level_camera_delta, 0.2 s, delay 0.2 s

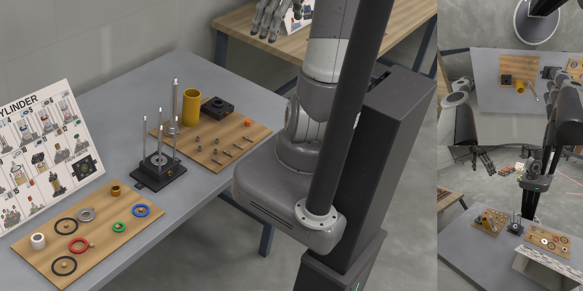R 244 669 1447, 0 100 0, -62 0 -78, 152, tips 0 -92 176, 30 90 178, 0 90 178, -30 90 178. Base. Camera 1101, 6 62 79, 100 -10 0

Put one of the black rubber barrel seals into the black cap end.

R501500499 B435500500
